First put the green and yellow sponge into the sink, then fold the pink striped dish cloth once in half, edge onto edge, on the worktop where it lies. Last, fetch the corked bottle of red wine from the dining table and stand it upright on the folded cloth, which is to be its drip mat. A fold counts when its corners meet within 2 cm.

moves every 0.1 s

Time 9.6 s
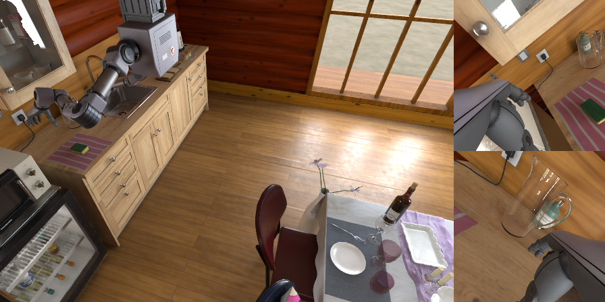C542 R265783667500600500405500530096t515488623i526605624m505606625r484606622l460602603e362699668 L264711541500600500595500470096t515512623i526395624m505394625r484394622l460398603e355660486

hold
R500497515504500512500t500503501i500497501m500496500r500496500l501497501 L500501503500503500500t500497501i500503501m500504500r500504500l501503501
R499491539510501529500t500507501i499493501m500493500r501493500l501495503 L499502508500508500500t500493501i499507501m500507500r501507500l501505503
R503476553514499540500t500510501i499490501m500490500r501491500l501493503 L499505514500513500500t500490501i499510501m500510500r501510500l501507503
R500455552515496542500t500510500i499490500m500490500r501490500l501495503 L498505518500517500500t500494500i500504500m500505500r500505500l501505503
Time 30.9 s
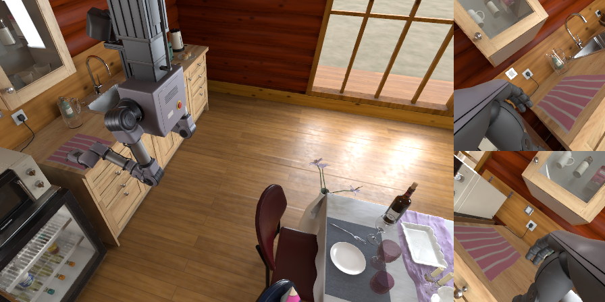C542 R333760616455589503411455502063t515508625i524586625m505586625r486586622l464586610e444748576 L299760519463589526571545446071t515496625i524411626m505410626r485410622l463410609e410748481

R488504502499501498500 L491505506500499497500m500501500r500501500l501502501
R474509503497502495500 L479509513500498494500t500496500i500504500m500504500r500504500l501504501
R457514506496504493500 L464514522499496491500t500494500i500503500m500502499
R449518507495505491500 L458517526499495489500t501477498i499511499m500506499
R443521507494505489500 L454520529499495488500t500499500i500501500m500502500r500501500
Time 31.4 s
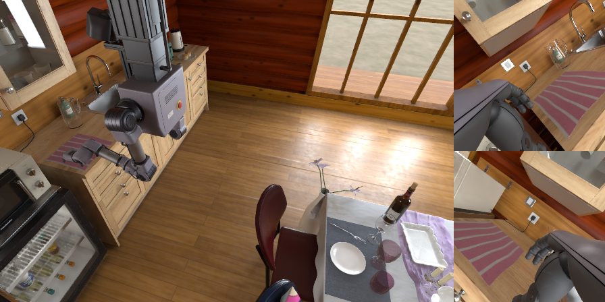C542 R318766618464593500407464509063t515508625i524586625m505586625r486586622l464586610e425750577 L288766527473593524579536449057t515487624i524417625m505414625r486414622l465418611e396750492

R442520507494505489500 L454520529499495488500
R443520507494505490500 L454521530499495488500l500501500
R444521507495505490500 L455522530499495488500l499496498
R445522505496505490500 L456522529498495489500l499495498
R449522503497505491500 L460522528498495491500
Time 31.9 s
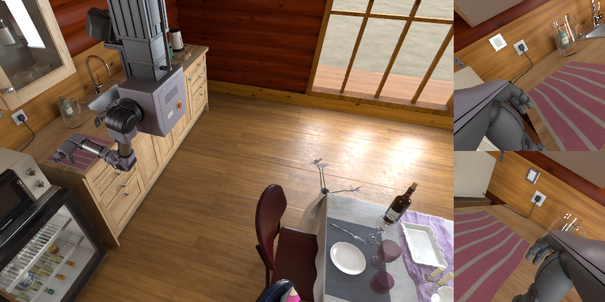C542 R290777621482598492403484520063t515508625i524586625m505586625r486586622l464586610e393743585 L265777542492598520588516456062t515492625i524415626m505415625r486414622l465419611e368744505

R454524500499505492500 L465524528497496493500
R458525498501505493500 L469525528495496495500
R463526496502504494500 L474525526494496497500
R467527495502503495500 L478526525495496498500
R478525494502502497500 L487525519497498499500
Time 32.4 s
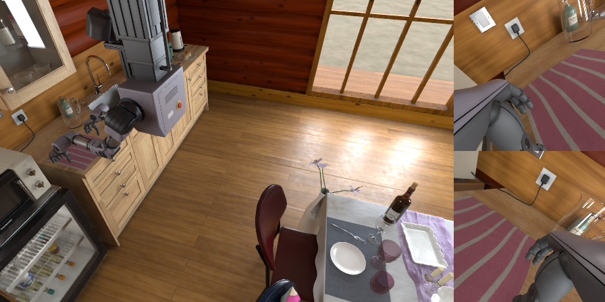C542 R269790620494600493404496527063t515508625i524586625m505586625r486586622l464586610e370727590 L249790555501599512592504462062t515492625i524415626m505415625r486414622l465418611e347730515

R489523494 L496523511
R499520495 L502520503499500500500
R501514499 L502514501
R500507501 L499506500
hold
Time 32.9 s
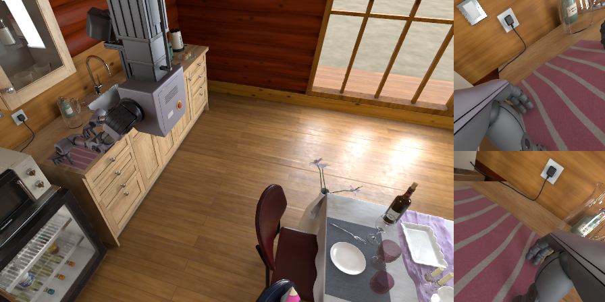C542 R266798618495600494404497528064t515507625i524586625m505586625r486586622l464586610e363721592 L248798558501599511592503462063t515493624i524415626m505415625r486414622l465418611e342725517

hold
Lt500498500
Ri500498500m500498500r500498500 Li500501500m500502500r500502500l499495498
Rt500505500i500495500m500495500r500495500l501497500 Lt500494500i500504500m500505500r500505500l500498498
Rm500495500 L501503500
R501503500500500500500i500495500m500495500r500495500l501497499 Li500505500m500505500r500505500l500500499
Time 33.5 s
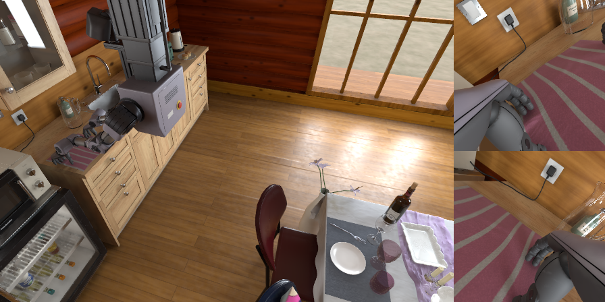C542 R266798618495600494404497528059t515508624i524582625m505581625r486582622l464583610e363721592 L248798558501599511592503462059t515492624i524418626m505419625r486418622l464417610e341725517

Rt500505500i500495500m500495500r500495500l501498499 Lt500494500i500505500m500505500r500505500l501503500
Rt500505500i500495500m500495500r500495500l501497500 Li500505500m500505500r500505500l501505500
Rt500505500i500495500m500495500r500495500l501495500 Lt500495500i500505500m500505500r500505500
Rt500505500i500495500m500495500r500495500l501495500 Lt500494500i499505500m500505500r500505500l501504500
Rt500506500i500495500m500495500r500495500l501496500 Li499506500m500505500r500505500l501504500
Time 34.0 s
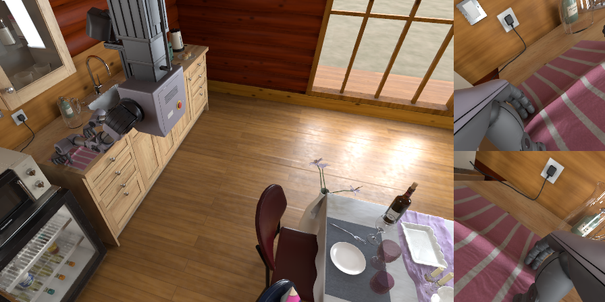C542 R266798618496600494404497528048t515511624i523574625m505574625r487574622l466577609e362720592 L248798559501599511592503462047t515488624i523426626m505426625r487426622l465422609e341725518

Ri499495500m500495500r500495500l501495500 Lt500495500i499506500m500505500r500505500l501504500
Rt500506500i499495500m500495500r500495500l501495500 Lt500494500i499506500m500505500r500505500l501504500
Rt500506500i499495500m500495500r500495500l501495500 Li499506500m500505500r500505500l501504500
Rt500506500i499494500m500495500r500495500l501495500 Lt500494500i499506500m500505500r500505500l501504500
Rt500506500i499494500m500495500r500495500l501495500 Lt500494500i499506500m500505500r500505500l501505500
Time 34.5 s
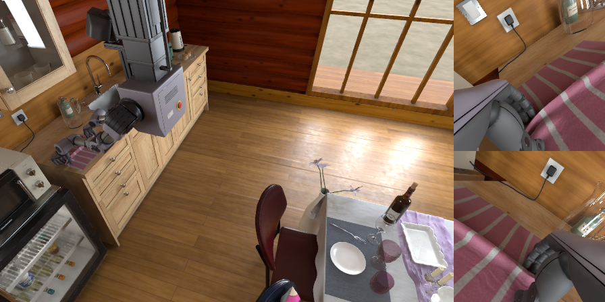C542 R266798618495600494404497528035t515516624i522565626m505566625r488566622l467569609e363720592 L248798559501599511592503462034t515484624i522436626m505434625r488434622l467429609e341725518

Rt500506500i499494500m500495500r500495500l501495500 Lt500494500i499506500m500505500r500505500l501505500
Rt500506500i499494500m500495500r500495500l501495500 Lt500494500i499506500m500505500r500505500l501505500
Rt500506500i499494500m500495500r500495500l501495500 Lt500494500i499507500m500505500r500505500l501505500
Rt500507500i499494500m500495500r500494500l501495500 Lt500493500i499507500m500505500r500505500l501505500
Rt500507500i499493500m500495500r500494500l501495500 Lt500493500i499507499m500505500r500505500l501505500
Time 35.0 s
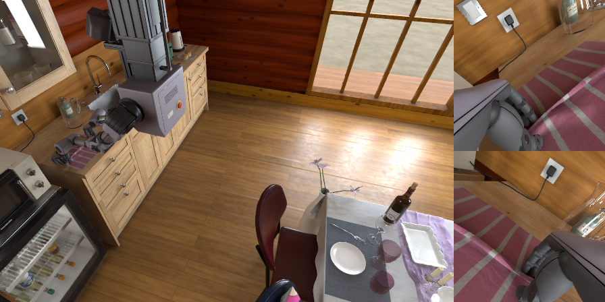C542 R266798618495600494404497528021t515522625i521557626m505559626r488559622l469562609e363720592 L248797559501599511592503462020t515478625i521444626m505441625r488441622l468436610e341725518

Rt500507500i499493500m500495500r501494500l501495500 Lt500493500i499508498m500505500r500505500l501506500
Rt500507500i499493498m500495500r501494500l501495500 Lt500493500m500505500r500506500l501506500
Rt500507500m500495500r501494500l501495500 Lt500493500m500505500r501506500l501506500
Rt500508500m500494500r500495499l501494500 Lt500492499m500505500r501506500l501506500
Rt500508500m500495500l501494500 Lt499496499m500505500l501506500
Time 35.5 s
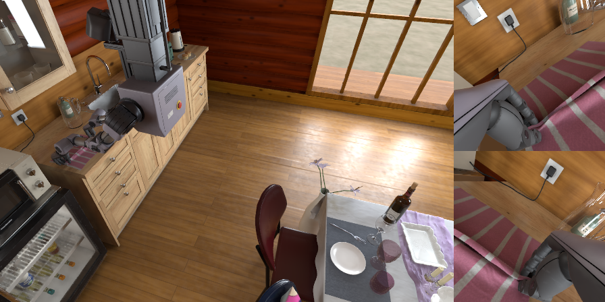C542 R265798618495600494404497528003t515531625i521549625m505550626r489548622l471553610e363720592 L248797559501599511592503462006t516471625i521451625m505449626r489451622l471446610e341725518

Rt500509499 Lt500486496i500505498m500502498l501506500
Rt502523492i499490496m500494497 Lt503469488i499514494m500506496
Rt504539480i498480490m500489493 L502503498t506455475i498523487m500510493
Rt507550468i498472484m500485491 Lt507453471i498527485m500511494
Lt507453470i498527484m500512493
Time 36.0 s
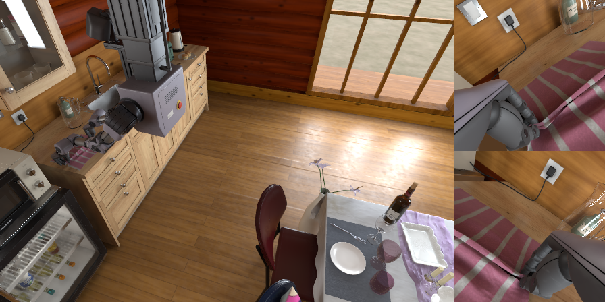C542 R265798618495600494404497528000t515536625i521550625m505548626r489547621l472549610e363720592 L248798559501599511592503462000t515465624i521451625m505452624r489453622l472452610e341725518

Lt507453470
Lt508453470i498528483m500513493
hold
R503502500 L501501498
R501494500500500500500 L499494499500500500500t508453470
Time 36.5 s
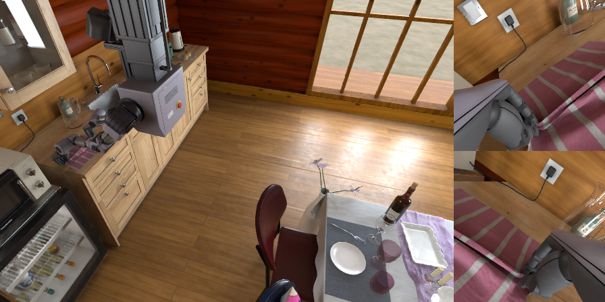C542 R266797618495600494404497528000t515537625i521550625m505548626r489547621l472549610e363720592 L248798559501599511592503462000t515464624i521451625m505452625r489453622l472452610e342725518

R498485501500500501500i498471484 L497485500501500501500
R494477502500500503500 L494478502502500502500
R493476503499500503500 L493476502502500502500m500514492
R491474504500500504500 L491474503502500503500
R489472505500500504500 L489472504503500504500
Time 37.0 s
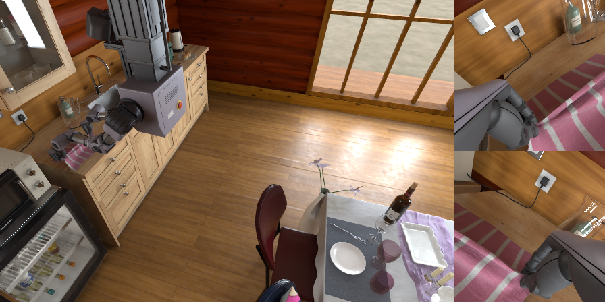C542 R263787619491599494404493528000t515537625i521549625m505549626r489547621l472549610e365723591 L245787560498599514592507462000t515463624i521451625m505452625r489453622l472452610e343726517

R487469505501500505500 L486469505503500504500
R485467506501500506500 L485467504503500505500
R484466506501500507500 L484466505503500505500
R485467506501499506500 L485468505504501505500
R487473505501499505500 L486472505503501505500
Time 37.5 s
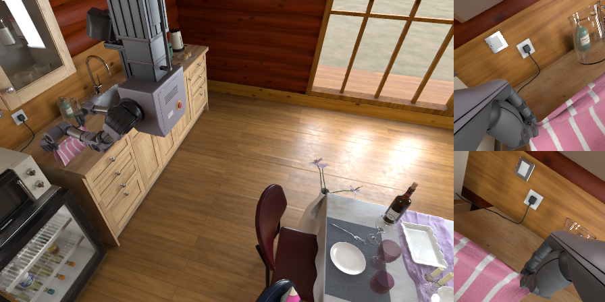C542 R255770622481598495405483527000t515537625i521549625m505549626r489547621l472549610e363721591 L237770563489597520591517463000t515463624i521451625m505452625r489453622l472452610e341724518

R489479504500500504500m500484490 L489479503502500504500
R495490502500500503500 L495489502
R499496501 L498496500
R501500500500500500500
R500500500
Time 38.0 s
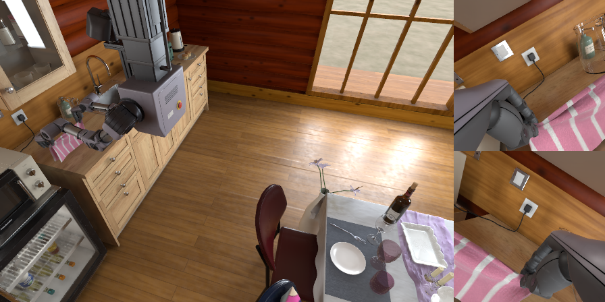C542 R252765623477597495406479527000t515537625i521549625m505549626r489547621l472549610e362720592 L234765563486597521590521463000t515463624i521451625m505452625r489453622l472452610e339722519

hold
hold
hold
hold
hold
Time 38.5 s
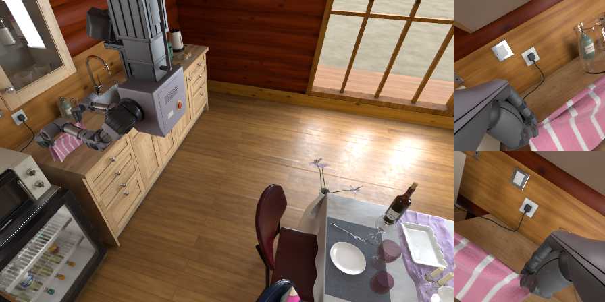C542 R252765623477597495406479527000t515537625i521549625m505549626r489547621l472549610e362719592 L234765563486597521590521463000t515463624i521451625m505452625r489453622l472452610e339722519

hold
hold
hold
hold
hold
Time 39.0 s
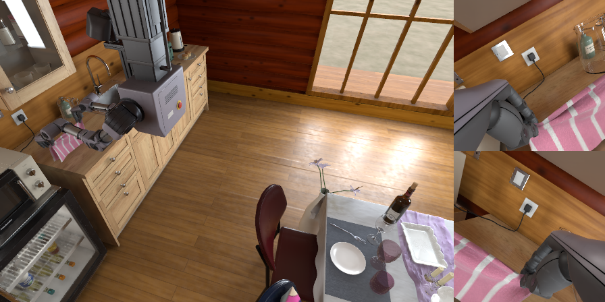C542 R252765623477597495406479527000t515537625i521549625m505549626r489547621l472549610e362719592 L234765563486597521590521463000t515463624i521451625m505452625r489453622l472452610e339722519

hold
hold
hold
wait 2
R509509498498499506500 L509509496506501503500
R519517495495498512500 L518517492511502506500
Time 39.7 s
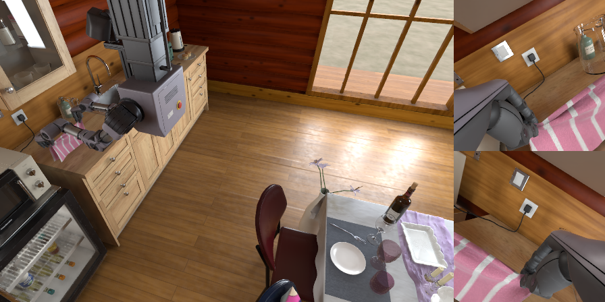C542 R252765622476597495406478527000t515537625i521549625m505549626r489547621l472549610e364721591 L234765564486596522590522463000t515463624i521451625m505452625r489453622l472452610e341724518

R532523491495498513500 L531522487512503507500
R534516490497498511500 L533516487509502507500
R530511490498498509500 L530510489507501507500
R527509491499499507500 L526509491506501505500
R517506495499499504500 L516506494
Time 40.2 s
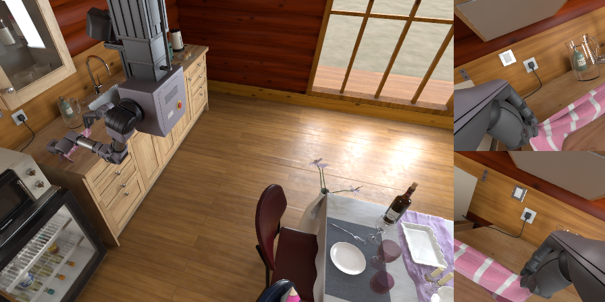C542 R268773618457590489412461526000t514537625i521549625m505549626r489547621l472549610e383738586 L250773558475589539585539465000t514463624i521451625m505452625r489453622l472452610e360739510

L505502497501501501500
hold
R499499500500500500500
hold
hold
